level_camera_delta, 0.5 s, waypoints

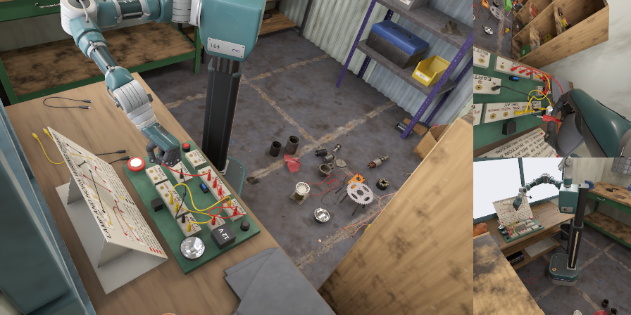R -105 803 659, -7 91 -41, 99 2 -13, 0, tips 17 35 106, 19 56 108, 6 45 63, -10 42 56, -22 42 51. Base. Camera 1791, 10 74 67, 99 -14 0

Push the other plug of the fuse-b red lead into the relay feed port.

R502549497467508504501t501509496i502491495m500500500r500500500l501499501 B500500500
